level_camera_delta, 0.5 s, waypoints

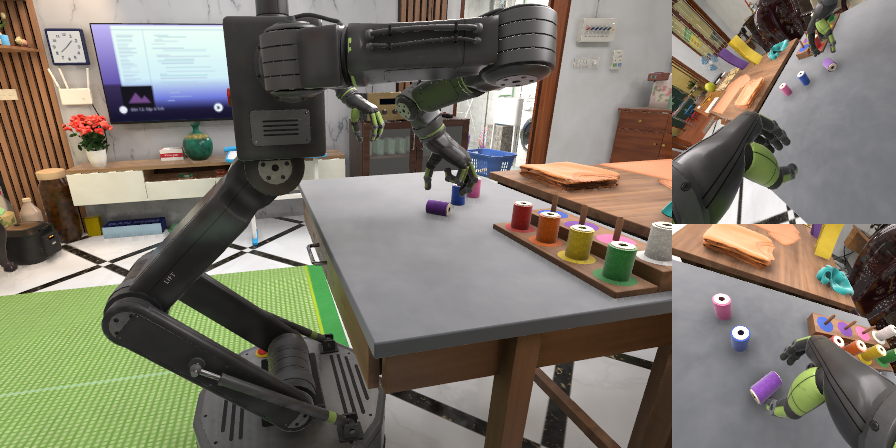R 255 228 889, -8 97 24, 98 12 -16, 64, tips 15 8 125, 23 88 126, 7 87 125, -10 40 66, -21 39 60. L 94 152 1249, 8 100 -4, -86 9 50, 30, tips 15 -25 124, 21 -69 126, 4 -69 125, -12 -69 122, -28 -72 109. Base. Camera 1041, -1 33 94, 100 2 0

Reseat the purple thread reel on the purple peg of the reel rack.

R508500492519465503499t500500500i500498500m500499500r500500500l500500499 L500500500500500500499t500500500i500500500m500501500r500501500l500500500 B500500500
